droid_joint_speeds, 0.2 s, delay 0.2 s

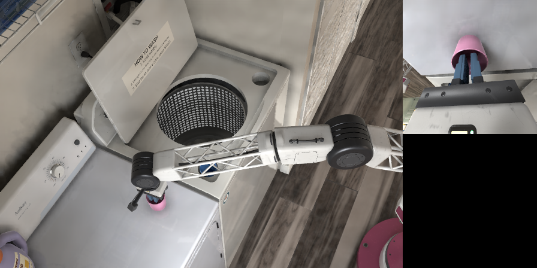R joints -75 48 11 44 0 77 115, 338 1144 67, 1 0 -100, 64 77 0, 8. Camera -420 1085 1497, 55 -10 -83, -29 -95 -8

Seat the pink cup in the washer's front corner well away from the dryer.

[0.00, 0.00, 0.00, 0.00, 0.00, 0.00, 0.00, 0.64]
